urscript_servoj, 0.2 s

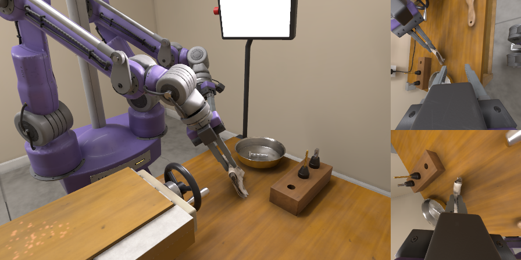R joints -28 8 116 8 56 62, 415 110 77, 30 36 -88, -56 -69 -47, 7. L joints 31 -33 114 47 69 -131, 263 185 104, 55 -40 -73, -83 -16 -53, 45. Torso joints 241. Camera 749 -278 420, -69 59 -43, 67 74 -6
servoj([-0.4825, 0.1364, 2.0203, 0.1423, 0.9796, 1.0869]) # right
rq_move(233) # right
servoj([0.5379, -0.5687, 1.9951, 0.8287, 1.1999, -2.2784]) # left
rq_move(111) # left
set_torso([0.241])

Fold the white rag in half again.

servoj([-0.4416, 0.0773, 2.1080, 0.2122, 0.9215, 1.0121]) # right
rq_move(238) # right
servoj([0.5370, -0.5695, 1.9943, 0.8277, 1.1987, -2.2778]) # left
